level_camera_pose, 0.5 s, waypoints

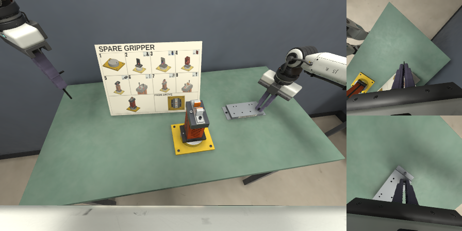R 404 521 418, 0 100 1, 62 1 -78, 8. L -349 302 337, 0 100 0, -83 0 55, 4. Base. Head 0 54. Camera 1357, 0 81 58, 100 0 0
R601630355500600501562501422008 L413575334500600500417500555004 B500500500 E500500

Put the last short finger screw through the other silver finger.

R601623355500600500562500422000 L413575334500600500417500555000
